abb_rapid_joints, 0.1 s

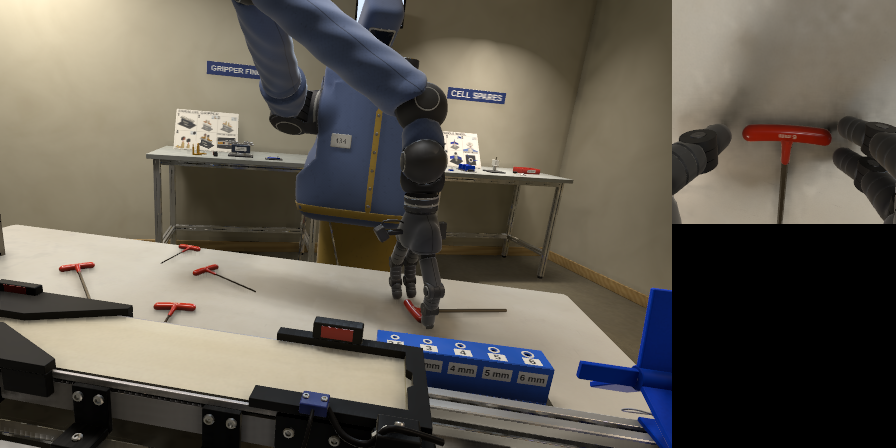R joints 118 -3 -123 100 -46 24 -10, 665 213 768, -4 8 -100, -92 -40 1, 91, tips 0 -58 177, 15 56 178, -15 56 178. Torso joints 499. Base. Camera 1396 182 1087, -95 -17 -25, -20 98 8
MoveAbsJ [118.3,-2.9,-123.5,99.7,-46.3,23.5,-9.9], vmax, fine, tool0;
g_MoveTo 91.3;
Set_thumb [0.0,-57.9,176.7];
Set_index [15.2,56.0,178.0];
Set_middle [-15.2,55.9,178.0];
Set_torso [499.0];
Set_base [0.0,0.0,0.0];

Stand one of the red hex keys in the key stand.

MoveAbsJ [118.0,-3.0,-123.6,99.8,-46.3,22.9,-9.7], vmax, fine, tool0;
g_MoveTo 92.2;
Set_thumb [0.0,-58.5,176.6];
Set_index [15.2,56.4,178.0];
Set_middle [-15.2,56.3,178.0];
Set_base [-0.1,0.2,0.0];
